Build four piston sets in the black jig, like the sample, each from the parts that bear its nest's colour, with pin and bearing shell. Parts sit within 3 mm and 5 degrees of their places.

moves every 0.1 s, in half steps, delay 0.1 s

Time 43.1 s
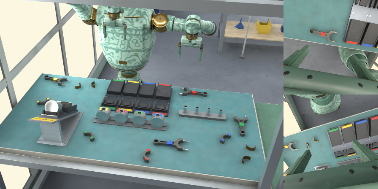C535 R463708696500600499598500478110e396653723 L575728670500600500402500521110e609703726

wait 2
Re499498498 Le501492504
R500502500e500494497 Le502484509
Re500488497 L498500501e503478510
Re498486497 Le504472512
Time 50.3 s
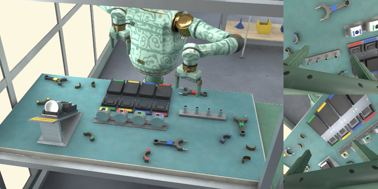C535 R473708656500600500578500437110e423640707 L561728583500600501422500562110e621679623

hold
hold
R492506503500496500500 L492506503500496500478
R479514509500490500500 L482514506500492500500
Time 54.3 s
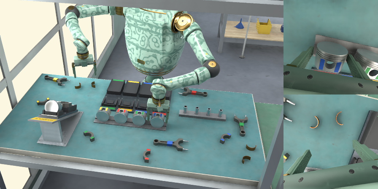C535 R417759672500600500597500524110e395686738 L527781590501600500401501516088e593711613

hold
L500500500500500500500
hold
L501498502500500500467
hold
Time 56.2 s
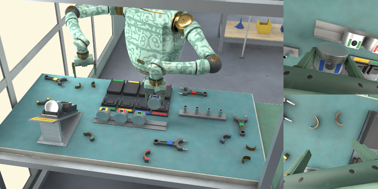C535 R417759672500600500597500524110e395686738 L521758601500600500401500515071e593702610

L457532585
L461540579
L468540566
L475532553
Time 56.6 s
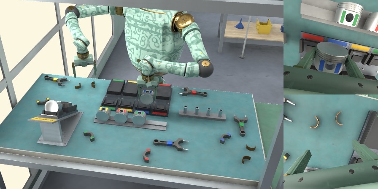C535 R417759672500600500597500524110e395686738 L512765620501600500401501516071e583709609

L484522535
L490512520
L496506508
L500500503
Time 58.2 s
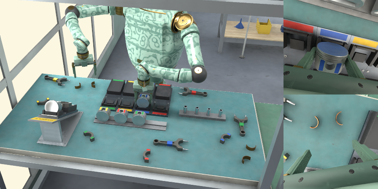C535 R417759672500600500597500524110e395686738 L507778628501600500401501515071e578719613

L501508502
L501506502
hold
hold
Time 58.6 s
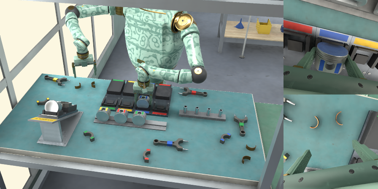C535 R417759672500600500597500524110e395686738 L507780628501600500401501516071e578720614

hold
L500500500498500501517
hold
L501498502
hold
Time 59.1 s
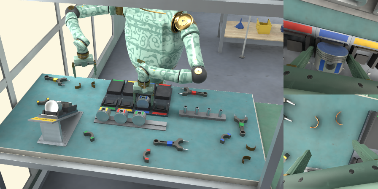C535 R417759672500600500597500524110e395686738 L507780628500600500401500516088e578720614

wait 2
L501488502
L501472502
L501450502
L500434497500500497500
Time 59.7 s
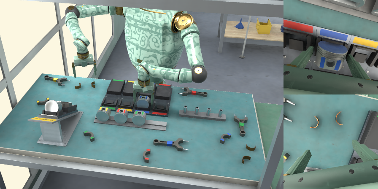C535 R417759672500600500597500524110e395686738 L507777628500600499401500516088e578719613

L500436487
L496450472
L492468445
L487484419500500500500
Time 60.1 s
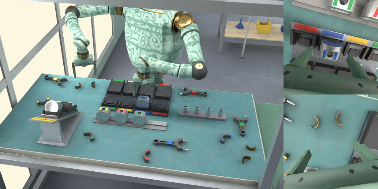C535 R417759672500600500597500524110e395686738 L507764625501600499401501515088e577711609

L483496404
L483506401e488506501
L485510413
L490514432498502501500
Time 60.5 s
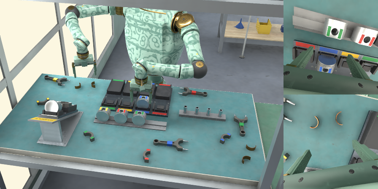C535 R417759672500600500597500524110e395686738 L504763608501600500401501515088e575709608

L491512453
L495510474
L499506488
hold
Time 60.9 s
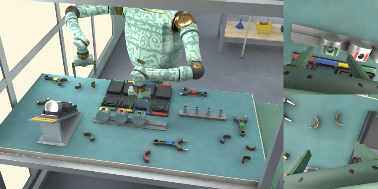C535 R417759672500600500597500524110e395686738 L502766595501600501401501516088e572711608

hold
hold
L500504500
L500512500
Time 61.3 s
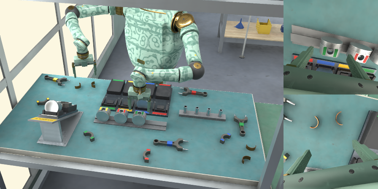C535 R417759672500600500597500524110e395686738 L502766594501600500401501516088e573711608

L500524500
L502534499500498500500
L503542500
L500544500
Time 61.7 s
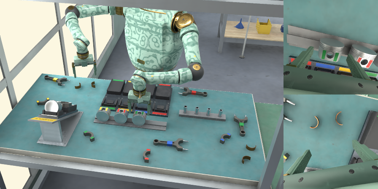C535 R417759672500600500597500524110e395686738 L502773594501600500401501516088e572713609

L498540501
L500530500
L501520502
L500512500
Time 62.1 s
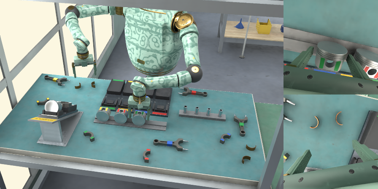C535 R417759672500600500597500524110e395686738 L502781594501600500401501516088e571717611

hold
hold
hold
L501500502500500500467
hold
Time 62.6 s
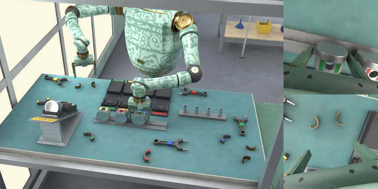C535 R417759672500600500597500524110e395686738 L502782594501600500401501516088e571718612

hold
hold
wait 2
L501488502
L501474502
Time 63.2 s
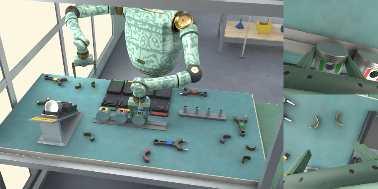C535 R417759672500600500597500524110e395686738 L502782594501600500401501516071e571718612

L500450500
L498428504
L491414512
L482412519
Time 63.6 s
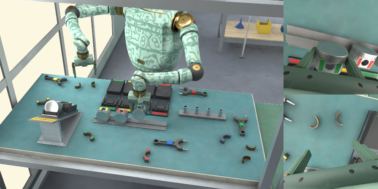C535 R417759672500600500597500524110e395686738 L502770594501600500401501515071e572714609

L469430532
L455454543
L439474558
L431486567e430504504
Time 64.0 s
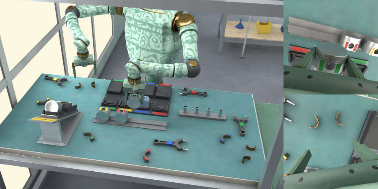C535 R417759672500600500597500524110e395686738 L493758602501600500401501515071e567707606

L426496571e425512511
L428508570
L429520568
L431530567
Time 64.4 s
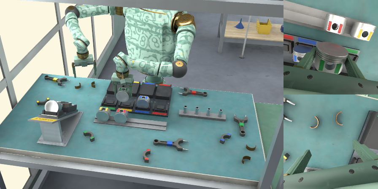C535 R417759672500600500597500524110e395686738 L477759617501600500401501515071e550709608

L434536565
L436536561
L448532551e448528541
L460526539500502503500e462524535
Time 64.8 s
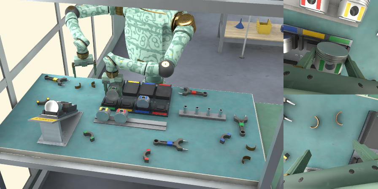C535 R417759672500600500597500524110e395686738 L463767631502600500401502516071e535713615

L474520525
L486514514
L494506505
hold
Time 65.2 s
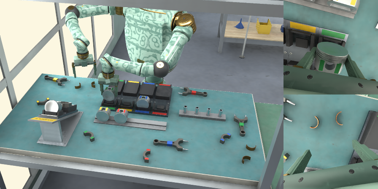C535 R417759672500600500597500524110e395686738 L458771636501600500401501516071e529717621

hold
L502500503
L502506503500498500500
L502512506
L502516506
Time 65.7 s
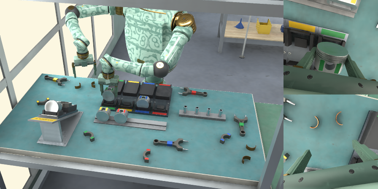C535 R417759672500600500597500524110e395686738 L458772636501600500401501516071e529717622

L502516503
L500514500
L500514497
L500512497
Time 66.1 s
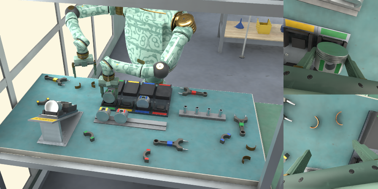C535 R417759672500600500597500524110e395686738 L458776637501600500401501516071e529719623

L500510497
L500508500
L501508502
L501506502
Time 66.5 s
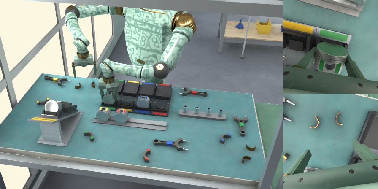C535 R417759672500600500597500524110e395686738 L458779636501600500401501516071e529721624

L500502500
hold
hold
L501500502500500500517
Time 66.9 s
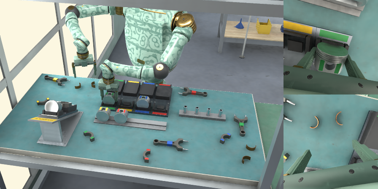C535 R417759672500600500597500524110e395686738 L458780636501600500401501516071e529721624

hold
hold
hold
hold
hold
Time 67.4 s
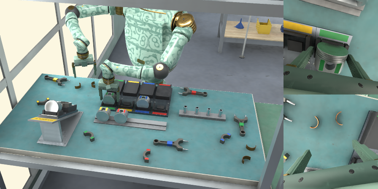C535 R417759672500600500597500524110e395686738 L458781636501600500401501516088e529721624

L500486500
L500472500
L503450500
L503432498
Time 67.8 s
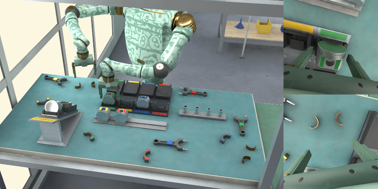C535 R417759672500600500597500524110e395686738 L458778636501600500401501516088e529720624

L500434487
L496448472
L491466446
L487482419
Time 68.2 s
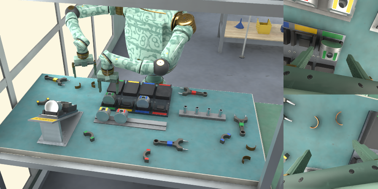C535 R417759672500600500597500524110e395686738 L457764632500600500401500516088e528713619

L485496403
L482504400
L485510413
L488512430
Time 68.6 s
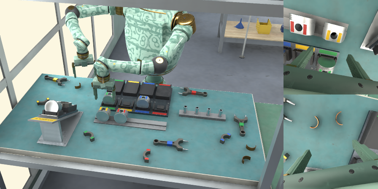C535 R417759672500600500597500524110e395686738 L454764611501600501401501516088e526709618

L491512453
L495512474
hold
L500502497
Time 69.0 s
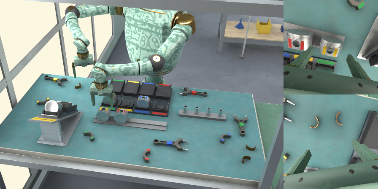C535 R417759672500600500597500524110e395686738 L453766602501600501401501516088e522707621

hold
hold
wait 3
L498500501
hold
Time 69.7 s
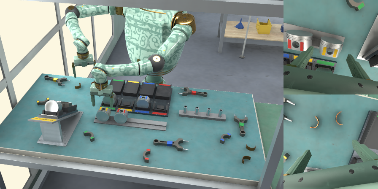C535 R417759672500600500597500524110e395686738 L453767602501600500401501516088e522707621

hold
hold
L503504500
L503510500
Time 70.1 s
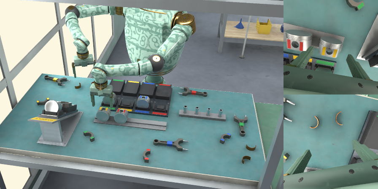C535 R417759672500600500597500524110e395686738 L452767602501600500401501516088e522707621

L503522500
L503534500
L503542500
L502544499
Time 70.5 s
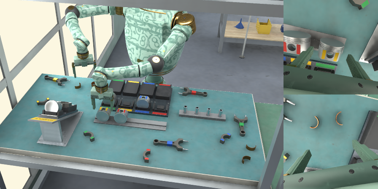C535 R417759672500600500597500524110e395686738 L453773602501600500401501516088e522709622

L500540500
L500530500
L500520500
L498512501
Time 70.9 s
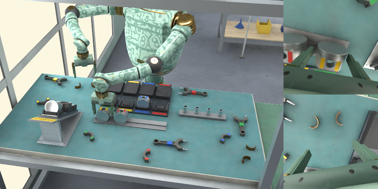C535 R417759672500600500597500524110e395686738 L453781602501600501401501516088e520712625

L501506502
hold
hold
L500498500
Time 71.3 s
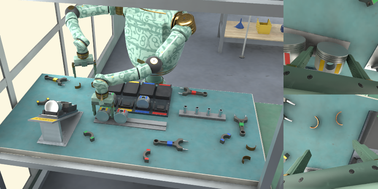C535 R417759672500600500597500524110e395686738 L453782602501600500401501516088e519713626

L500498500498500501467
hold
L500500500500500500500
hold
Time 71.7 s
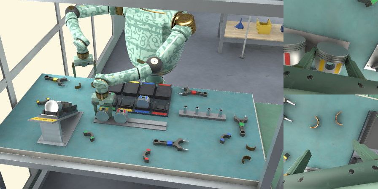C535 R417759672500600500597500524110e395686738 L453782602501600500401501516071e520713625

hold
hold
L501488502
L501474502
L501448502
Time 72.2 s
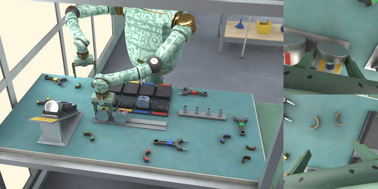C535 R417759672500600500597500524110e395686738 L453782602501600500401501516071e520713625

L504424502
L509412508
L518412516
L534432534
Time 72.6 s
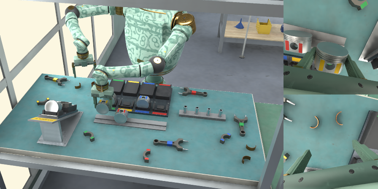C535 R417759672500600500597500524110e395686738 L454767603500600499401501516071e524709620

L550454550
L563474565
L572484573502502496500
L578494576
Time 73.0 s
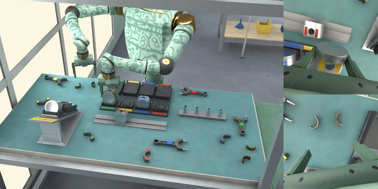C535 R417759672500600500597500524110e395686738 L463757612500600499401500516071e535708613

L574506574e554510485
L563526565e546526497
L552544553
L532554534
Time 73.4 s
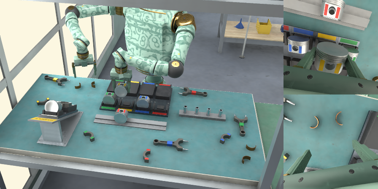C535 R417759672500600500597500524110e395686738 L478759628501600499401501516071e547711610

L516554518
L506540508
L502524503501500502500
L501510502
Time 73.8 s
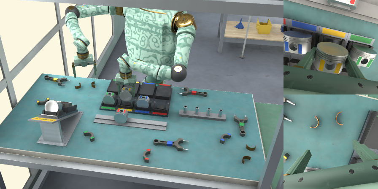C535 R417759672500600500597500524110e395686738 L482770632502600499401502516071e551718613

hold
hold
L501500502
L500506503
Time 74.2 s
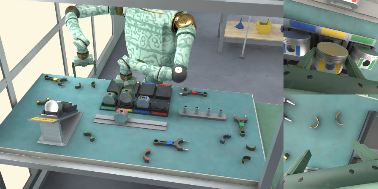C535 R417759672500600500597500524110e395686738 L483772632501600500401501516071e552719613

L500512503498498501500
L500516503
L500516500
L500514497
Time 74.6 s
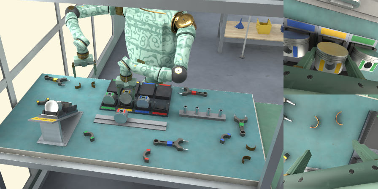C535 R417759672500600500597500524110e395686738 L482775633500600499401501516071e552721614

L500510497
L499510498
L500510500
L501510502
